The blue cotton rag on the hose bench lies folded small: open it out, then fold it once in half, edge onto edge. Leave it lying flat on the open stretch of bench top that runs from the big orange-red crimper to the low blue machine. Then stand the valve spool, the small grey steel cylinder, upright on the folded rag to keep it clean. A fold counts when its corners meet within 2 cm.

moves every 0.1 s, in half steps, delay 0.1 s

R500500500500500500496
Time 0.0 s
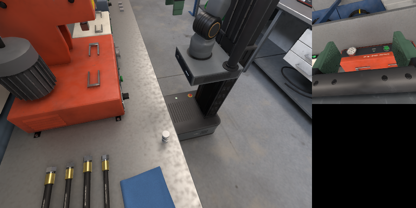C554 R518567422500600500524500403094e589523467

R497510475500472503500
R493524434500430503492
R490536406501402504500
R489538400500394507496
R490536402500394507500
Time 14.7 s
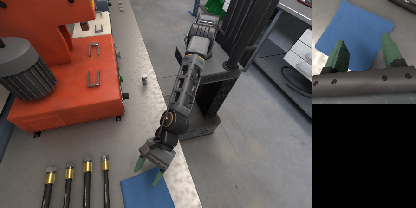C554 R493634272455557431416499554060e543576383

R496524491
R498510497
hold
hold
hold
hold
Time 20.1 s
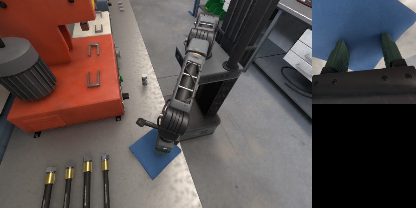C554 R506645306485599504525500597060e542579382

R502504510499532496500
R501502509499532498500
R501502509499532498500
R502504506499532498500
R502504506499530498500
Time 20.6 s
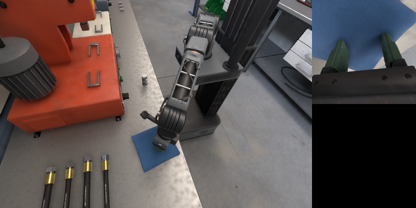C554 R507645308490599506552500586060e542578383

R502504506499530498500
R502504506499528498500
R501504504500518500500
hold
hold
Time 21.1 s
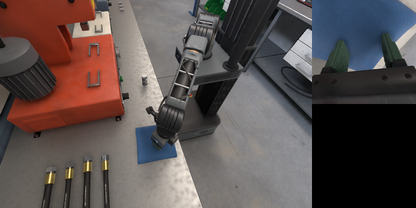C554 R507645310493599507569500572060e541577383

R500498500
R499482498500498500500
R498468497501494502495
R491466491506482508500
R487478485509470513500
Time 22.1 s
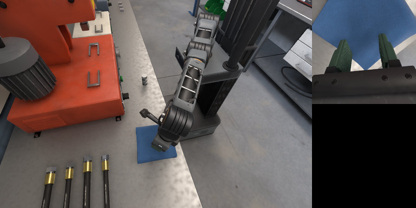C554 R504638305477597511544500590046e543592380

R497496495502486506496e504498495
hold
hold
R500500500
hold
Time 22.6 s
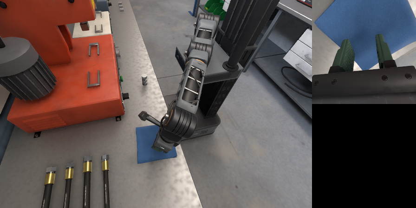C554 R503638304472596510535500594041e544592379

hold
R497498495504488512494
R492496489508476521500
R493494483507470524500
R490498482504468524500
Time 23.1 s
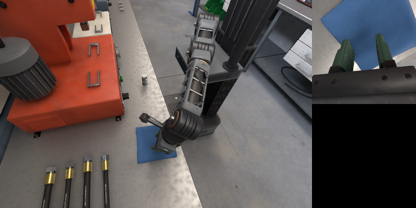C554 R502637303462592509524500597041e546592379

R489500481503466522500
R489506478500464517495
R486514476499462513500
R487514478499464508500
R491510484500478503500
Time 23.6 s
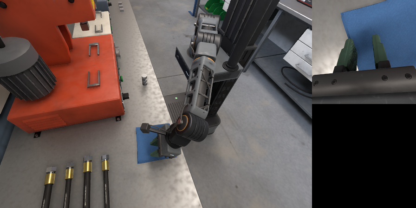C554 R499639297447584495491500600030e548582380

R495504493500492500500
hold
R500498503500500500503
hold
R500500500
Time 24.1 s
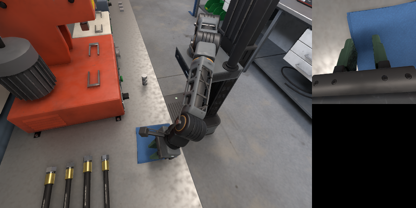C554 R498640296446584492484500599030e548582380

R500500500500500500495
R500500500
R500502500
R500504500500500500505
R500504500500500500514
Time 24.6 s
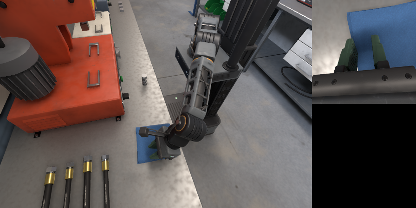C554 R498640296446584492484500599028e548582380

R500502500
R500502500
R500502500500500500495
R500504500
R500504500
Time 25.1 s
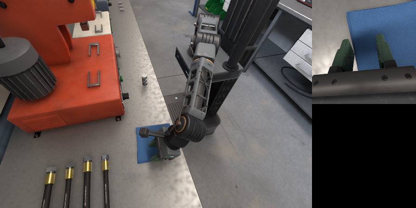C554 R498641296446584492484500599037e548583380

hold
R500502500
R500504500
hold
R500504503
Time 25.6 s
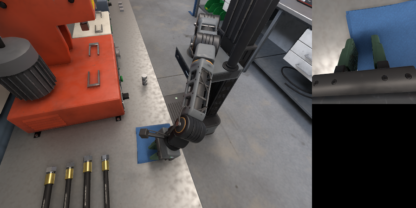C554 R498642295446584492484500599028e548583380

hold
R500502500
R500504500
R500504500
R500500500
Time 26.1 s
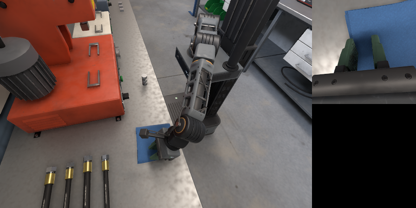C554 R498643296446584491484500599028e548583380

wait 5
R500500500500500500490
R500500500500500500490
R500500500500500500490
hold
R500500500500500500490
hold
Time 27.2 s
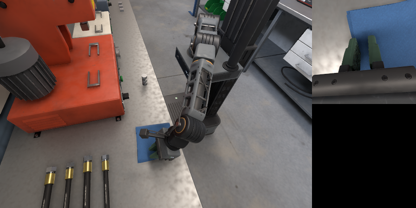C554 R498642296446584491484500599013e548583380

hold
hold
R498500501500500500494
R498500501500500500494
R498500501500500500495
R500500500
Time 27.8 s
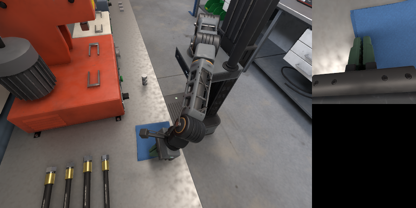C554 R498642296446584491484500599003e548583380

hold
hold
hold
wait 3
R497490507
R498478514
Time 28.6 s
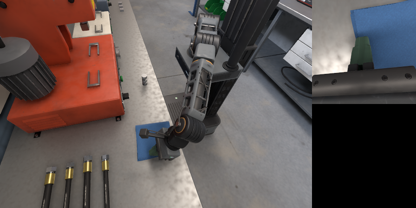C554 R498642296446584491484500599000e548581380

R496474522
R495476528
R495478531
R496482532
R498490521
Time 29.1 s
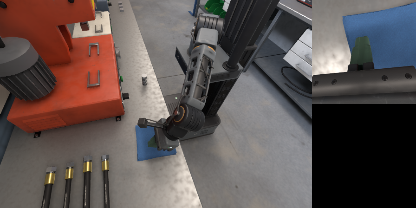C554 R497636303446584491484500599000e548570384

hold
hold
hold
R500502497499500498514
R501504492500500497519
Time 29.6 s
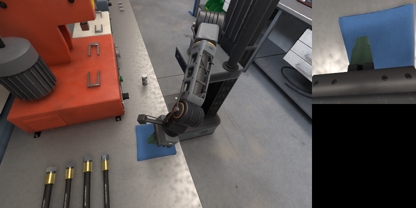C554 R497636304447584491484500599000e547566385

R502506489500500497500
R502506489499500496526
R500506490499500496500
R500506493500500497510
R501510494500500497500
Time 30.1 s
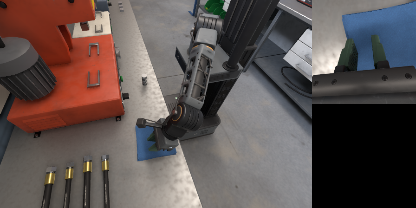C554 R497637301450586492484500599030e547571383

R501512494
R499518498
R500518500
R500510500
hold
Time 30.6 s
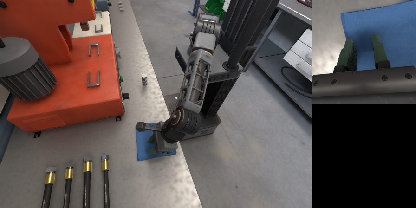C554 R497641301450586491484501599030e546574382

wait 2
R500502500
hold
R500504500
hold
R500504500
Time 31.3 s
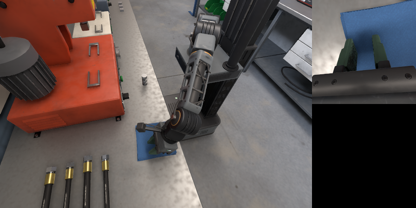C554 R497642301450586491484501599030e546574382

hold
R501504502
hold
R500502500
R498504501
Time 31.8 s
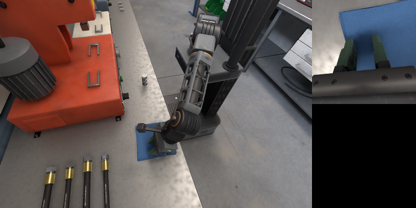C554 R497642301450586491484501599030e546574382

R498504501
R500504500
R500500500
hold
hold
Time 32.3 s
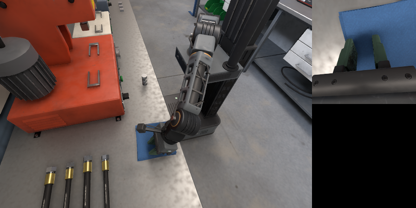C554 R497643301450586491484501599030e546575382

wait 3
R500500500500500500490
R500500500500500500490
R500500500500500500490
hold
hold
R500500500500500500490
hold
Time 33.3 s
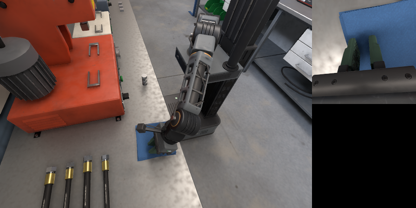C554 R497643301450586491484501599020e546575382

R498500501500500500503
R498500501500500500494
R500500500500500500494
R500500500500500500494
R500500500500500500492
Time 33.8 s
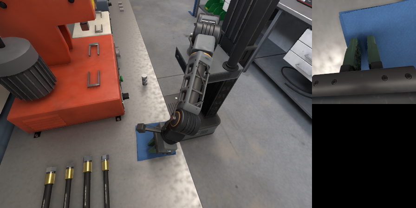C554 R497643301450586491484501599014e546575382

R500500500500500500495
hold
hold
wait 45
R499490506
R500480510
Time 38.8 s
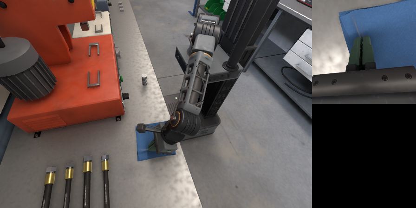C554 R497643301450586491484501599002e546574382

R498476514
R495480518
R494482523
R496484525
R497490517
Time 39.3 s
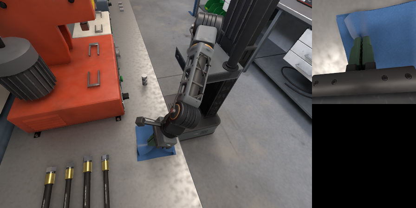C554 R496637305450586491484501599002e546565386

hold
hold
hold
R496498525497500500500
R491496553492500499500
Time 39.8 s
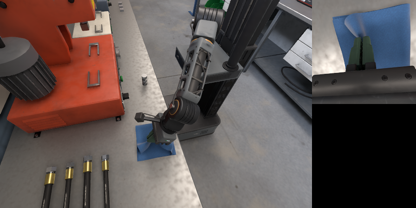C554 R496636307450586491484501599002e546564387

R490492566489500498500
R490494566489500498500
R490498563489500498500
R489498564489500498500
R490496563490498497500
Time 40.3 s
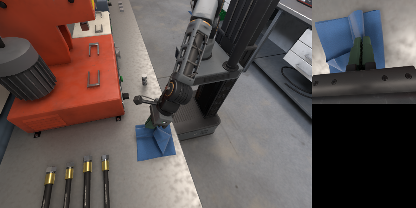C554 R494635323452586483484510598002e546548398

R490496559490498497500
R494498536
hold
R500500500
hold
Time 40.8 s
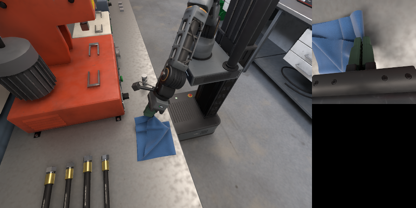C554 R492635334453585477484517597002e545540406

hold
hold
hold
hold
R496502525492502496500
R490506549486502490500
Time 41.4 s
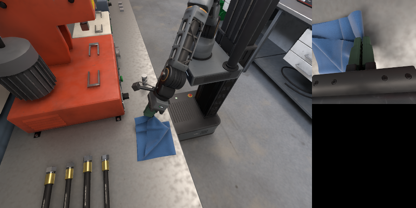C554 R492635335454585477484518597002e545540406

R487506561484500487500
R490506559485500486500
R490506559487502485500
R489508557487502485500
R490512551489500488500
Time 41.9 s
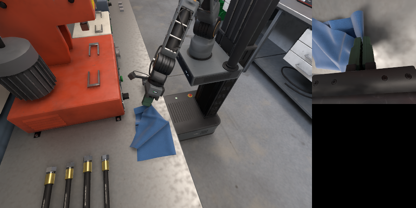C554 R489636351464587465489533594002e543534416

R492516545494500492500
R495520538
R494520533
R497512520
R499504508
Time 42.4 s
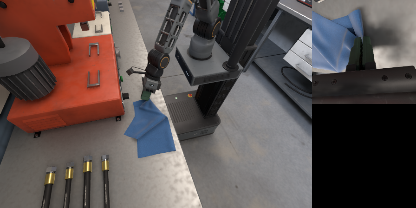C554 R487641361468587462491537592002e540533421

hold
hold
hold
R500498500500500500511
R502496499500500500523
R502494499
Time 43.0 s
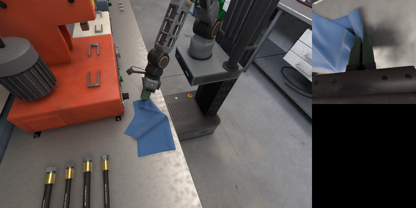C554 R487641362468587462491537592002e540533421

R500494500500500500535
R500496500
R500496500500500500529
R500492500
R500488500
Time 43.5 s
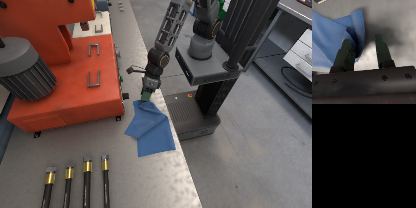C554 R487639361468587462491537592043e540532422

R500478500
R500468500503498500500
R502462496511496502500
R501464492521494505500
R502466489527494503500
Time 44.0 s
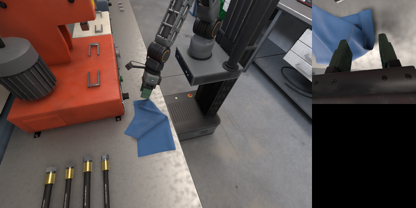C554 R487631360467589468487529595050e544530424

R502466489530492501500
R502468489529490499500
R504468488527488496500
R504470488525488490500
R504470488522488489500
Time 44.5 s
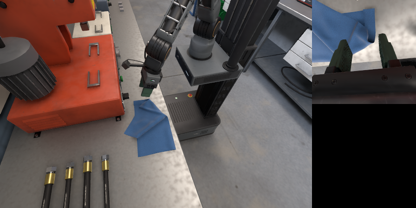C554 R488623358471595487479507598050e545530422

R501482492513492494500
hold
hold
hold
hold
R494508467500490500494
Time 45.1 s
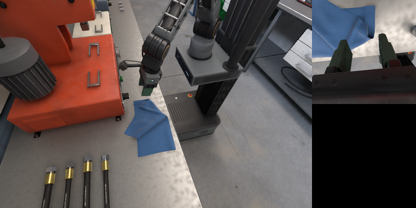C554 R488620356475597493475500597050e544531420

R489516432500480500487
R485524415502474499500
R486522417499474498481
R488520420499474498500
R486520422500474500488
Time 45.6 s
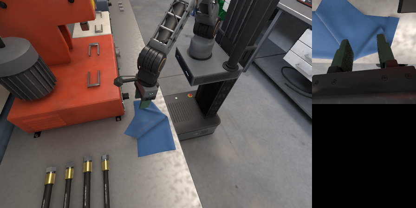C554 R485624340477597490459500591040e539540409

R477526428500476500500
R466532438499478498500
R454536449499480498500
R448540458498480501500
R454542469498484501500
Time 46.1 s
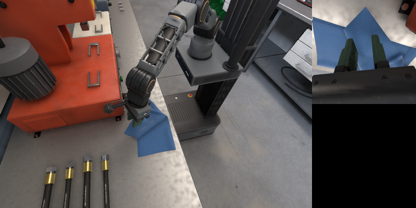C554 R478632322481597486440500580028e532558397

R464540476498488501500
R479536488
R492532496500498500500
R497518500
hold
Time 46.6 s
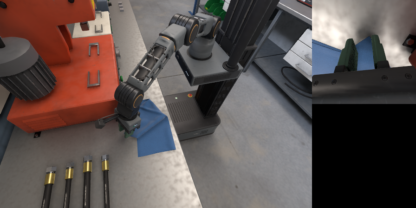C554 R470642317482597484433500574028e526574392

hold
R500500500
hold
R500502500
R500502500
R500504500
